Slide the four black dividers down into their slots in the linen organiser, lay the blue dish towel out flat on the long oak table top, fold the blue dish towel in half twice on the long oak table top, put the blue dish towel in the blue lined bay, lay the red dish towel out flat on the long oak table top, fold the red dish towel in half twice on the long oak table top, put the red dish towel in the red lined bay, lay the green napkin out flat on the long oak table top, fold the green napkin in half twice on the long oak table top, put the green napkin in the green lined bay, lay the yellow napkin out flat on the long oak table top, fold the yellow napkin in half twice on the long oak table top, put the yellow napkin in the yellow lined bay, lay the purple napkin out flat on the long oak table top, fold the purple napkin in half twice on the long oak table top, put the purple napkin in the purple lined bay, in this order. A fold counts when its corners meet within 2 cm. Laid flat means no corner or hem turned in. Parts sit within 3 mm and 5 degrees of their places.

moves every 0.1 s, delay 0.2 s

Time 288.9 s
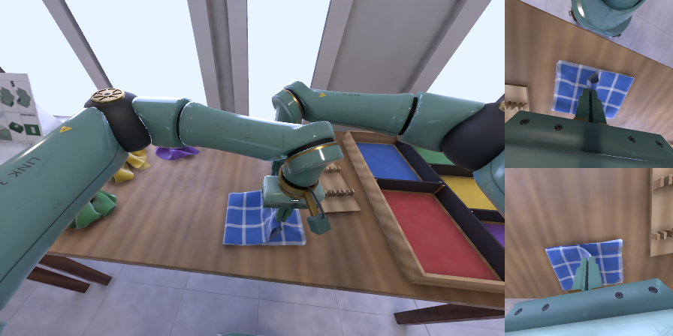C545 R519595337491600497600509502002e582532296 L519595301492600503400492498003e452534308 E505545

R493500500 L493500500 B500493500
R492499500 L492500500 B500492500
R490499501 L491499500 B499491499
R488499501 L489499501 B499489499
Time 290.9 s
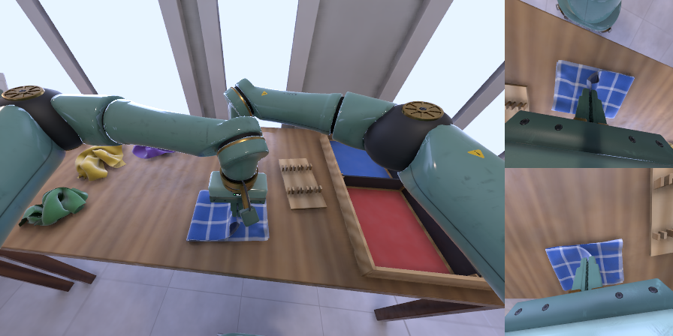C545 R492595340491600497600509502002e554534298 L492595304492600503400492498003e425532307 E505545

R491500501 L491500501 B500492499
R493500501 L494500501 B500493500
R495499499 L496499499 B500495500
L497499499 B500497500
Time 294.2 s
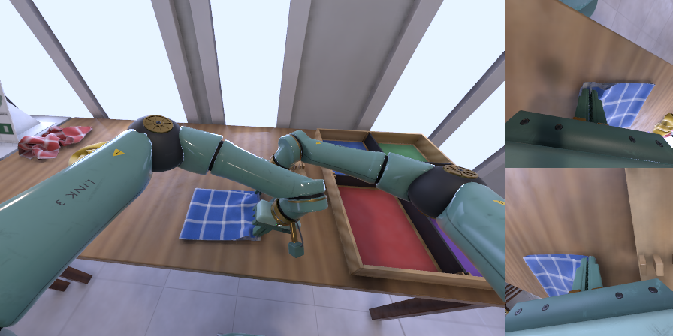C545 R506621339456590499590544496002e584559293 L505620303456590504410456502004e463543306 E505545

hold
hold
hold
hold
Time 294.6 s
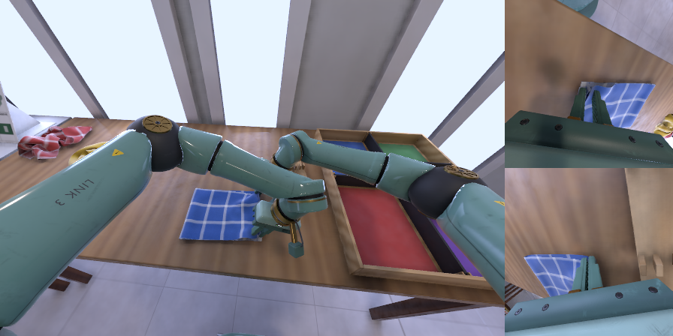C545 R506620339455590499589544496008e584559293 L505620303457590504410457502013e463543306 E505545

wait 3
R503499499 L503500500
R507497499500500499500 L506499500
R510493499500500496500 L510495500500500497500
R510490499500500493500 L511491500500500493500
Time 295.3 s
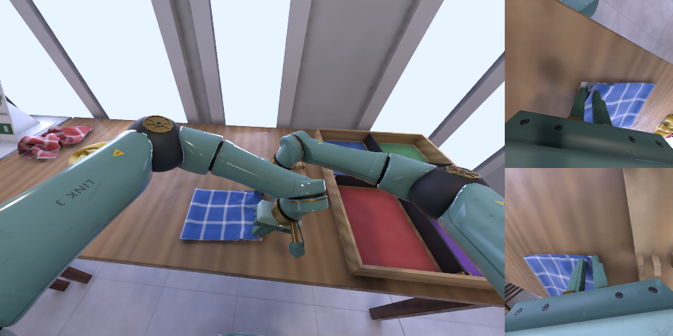C545 R507620339456590499590544496014e585559292 L506620303457590504410457502013e463543306 E505545

R507489499500500489500 L507489500500501488500
R503489499499500485500 L502488500500501485500
R497491499499499484500 L497490499499500484500
R493493499499499484500 L494493499499500484500
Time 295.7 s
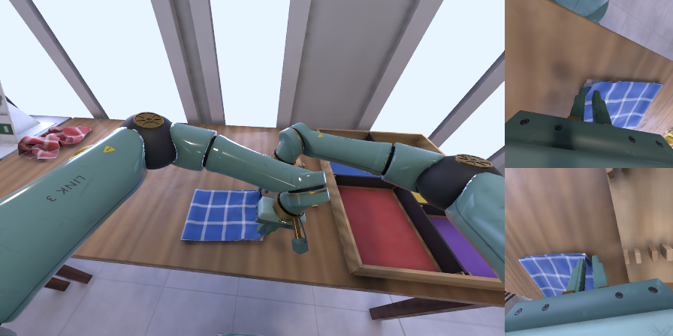C545 R511616339467595499594533496014e585553294 L510617303469595504405469503014e460542307 E505545

R492494499500500484500 L493495499499500485500
R493494499500500485500 L492495499499500486500
R494495500500500489500 L494496499500500490500
R496497500500500493500 L496498499500500494500
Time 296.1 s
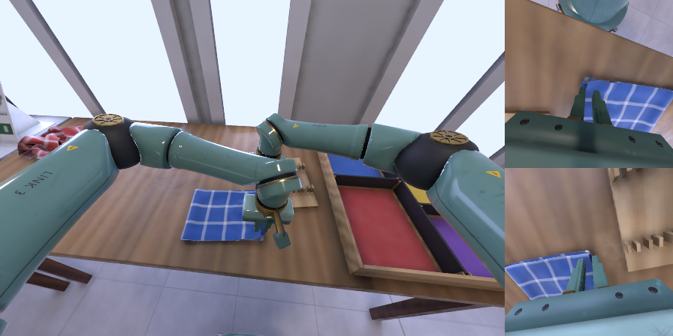C545 R508614338491600498599509496014e573545297 L507614303492600503400492503014e443544309 E505545

R499499500 L499499500500500497500
R500499500
hold
hold
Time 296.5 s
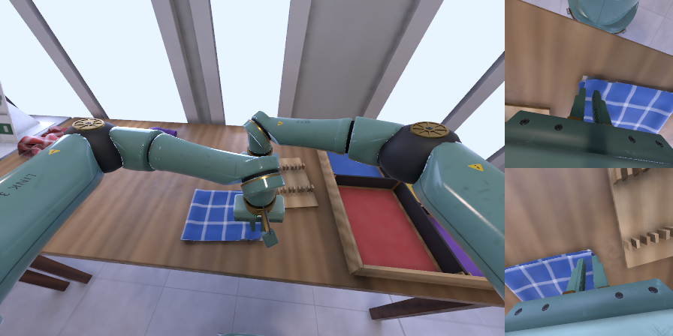C545 R507613339500600498600500496014e564542298 L506613303500600503400500503014e435546308 E505545

R499500499500499501532 L500500499500500501532
R498501499499499502500 L501501499500499502500
R498503498499498503500 L501503499501498503500
R498505498500497504500 L500504499501497504500
R498506498500498504500 L500505499
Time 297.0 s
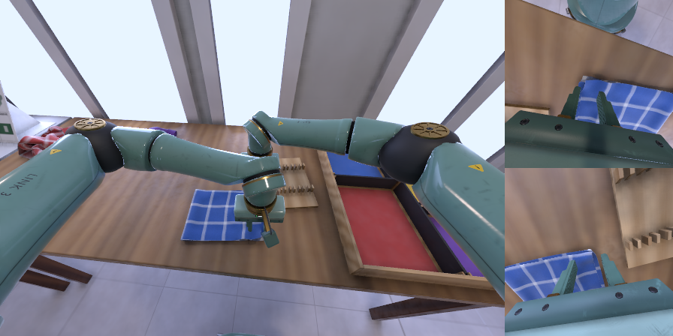C545 R507613339498600497600502497046e565542298 L506613303499600503400499502045e436546308 E505545

R499506499 L501506499500499502500
R499506499500500501500 L500506499500500502500
R500506499500500501500 L500506499
R501506500500500502500 L500506499500500501500
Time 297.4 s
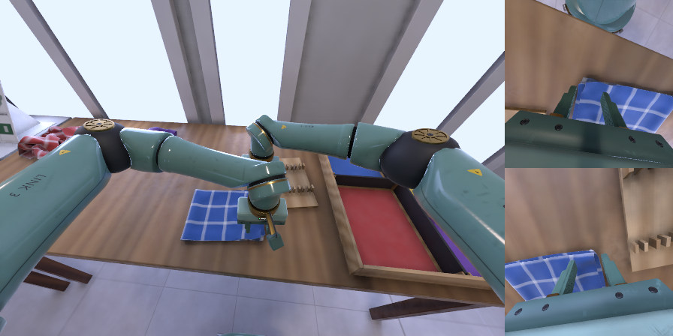C545 R506616338493600496600507500046e566545298 L506616302494600503400494499046e439546308 E505545

R501505500 L499506500500500502500
R500503500 L499504500
R500502500 L500502499
hold
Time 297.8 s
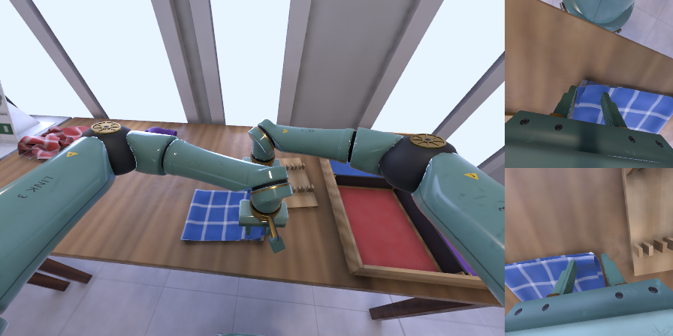C545 R506618338491600496600509500046e567547298 L506618302492600503400492500046e440548308 E505545

R500500499500500501500 L500500499
hold
hold
R500501500 L500500500
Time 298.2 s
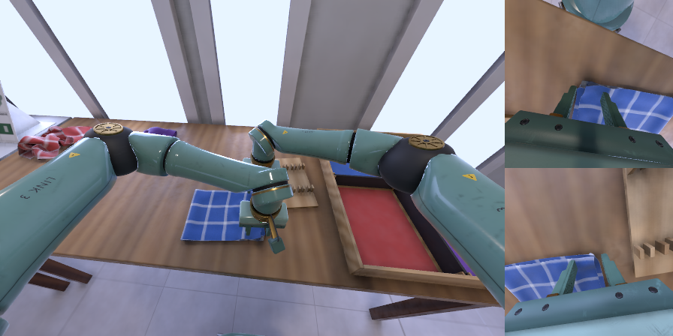C545 R506619338491600496600509500046e567547298 L506619302492600503400492500046e441548308 E505545

R499502500 L500502500
R499503499500500499500 L500504499
R499505499 L500505499
R499506499 L500505500
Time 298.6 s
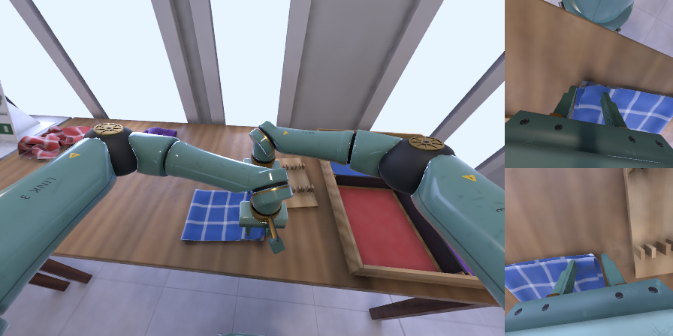C545 R506620338491599496600509500046e567548298 L506620302492600503400492500046e440548308 E505545

R498506499 L500505500500500499500
R499504499 L500504499
R499502499 L500502499
R500501499
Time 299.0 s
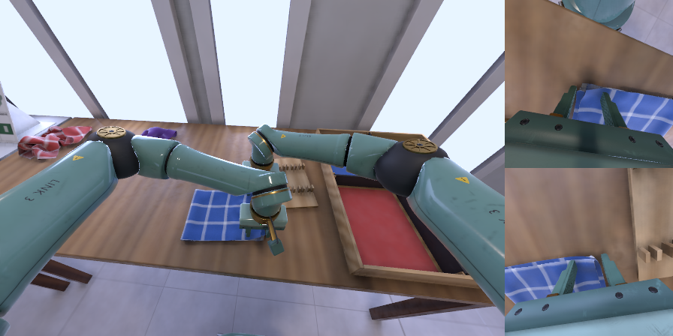C545 R505622338491600496600509500046e566549298 L506622302492600503400492500046e440550308 E505545

hold
hold
R500501499500500500497 L500502500500500500497
R500501499500500500496 L500502500500500500496
R500501499500500500497
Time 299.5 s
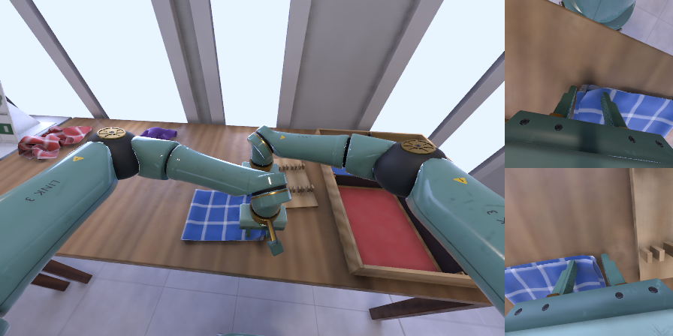C545 R505623338492600496600508500046e566549298 L506622302492600503400492500046e440550308 E505545

L500502500500500500497
R500501499499500500497
L500502499501500499497
R500501499500500500497
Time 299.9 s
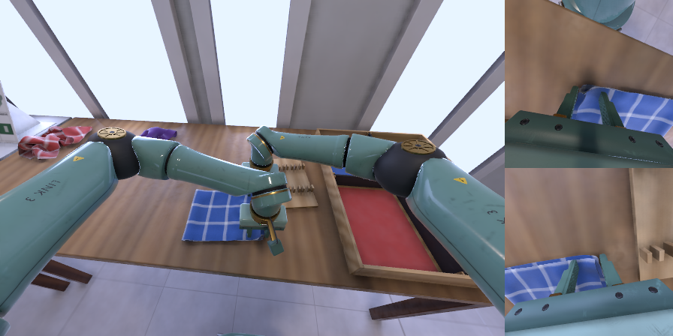C545 R505623338492600497600508500040e566549298 L506622302492600503400492500039e441550308 E505545

L500502500500500500497
R500500499500500500497
L501502500500500499497
R500501500500500500497 L500502500500500499500
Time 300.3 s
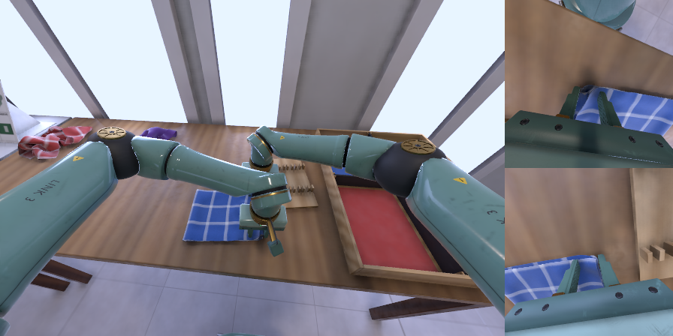C545 R505623338492600497600508500035e566549298 L506622302492600504400492500034e441550308 E505545

L500502499500500500497
R500501500500500500497
L500502500500500500497
R500501500500500500497
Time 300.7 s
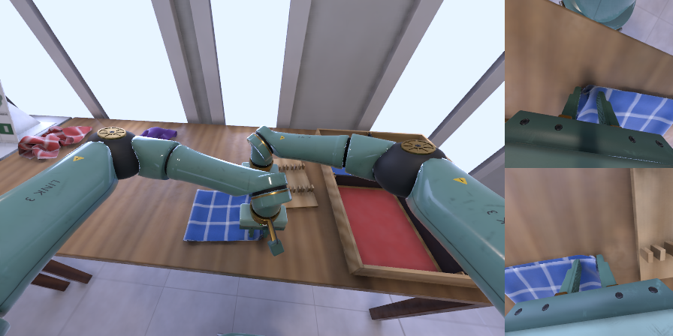C545 R505623338492600497600508500029e566549298 L506622302492600504400492500030e441550308 E505545

L499502500500500499497
R501501500500500500497
L499503499500500500497
R501501499500500499497
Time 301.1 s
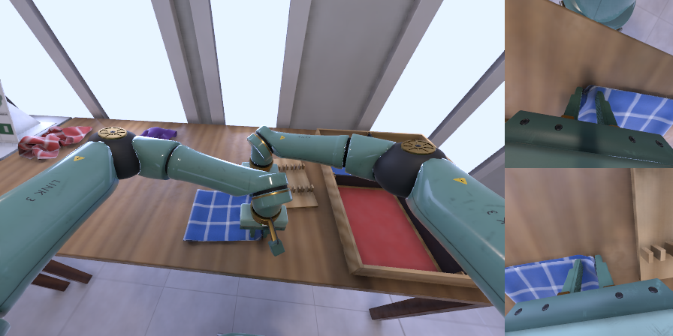C545 R505623338491600497600509500024e566549298 L507622302493600504400493500025e441550308 E505545

hold
R500501500500500500497 L499502500500500500497
hold
R500502500499500500497 L499503500500500500497
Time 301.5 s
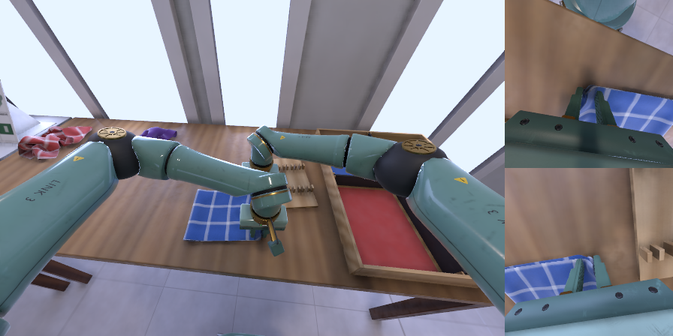C545 R505622338492600497600508500019e566549298 L507622302493600504400493500023e441550308 E505545

hold
R501502499500500499497
hold
R501501500500500499497
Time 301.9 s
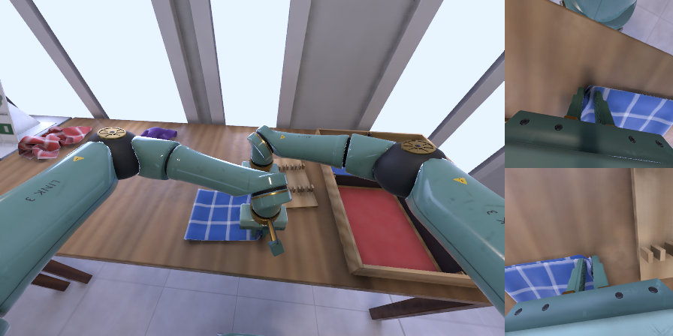C545 R505622338491600496600509500014e566549298 L507622303493600504400493500020e441550308 E505545

hold
hold
hold
R500502500500500500495 L499503499499500500490
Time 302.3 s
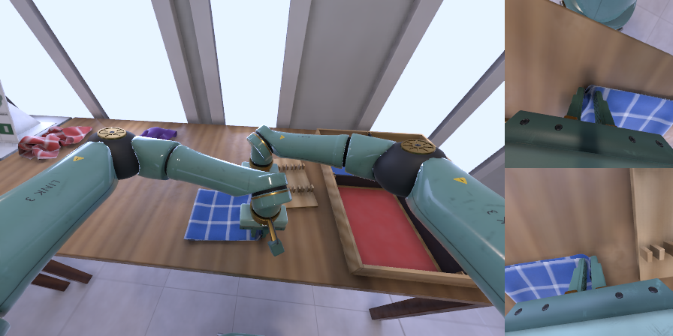C545 R505622338492600496600508500009e566549298 L507622303493600504400493500020e441550308 E505545

R500502500500500500495 L499503499499500500490
L498503500500500501493
L498504500500500501494
L499504499500500500494
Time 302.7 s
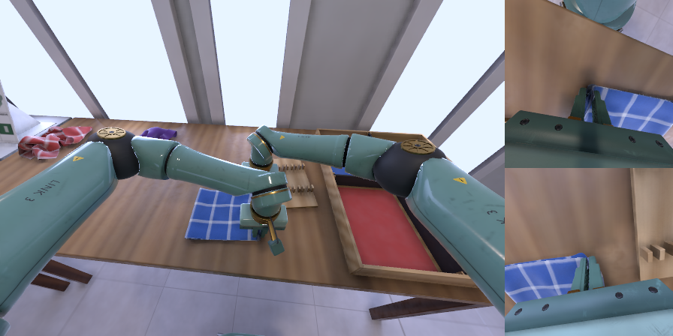C545 R505622338492600496600508500004e566549298 L507622303493600504400493500013e440550308 E505545

R500502500500500500490
hold
hold
hold
R500499500500500499500 L498503499
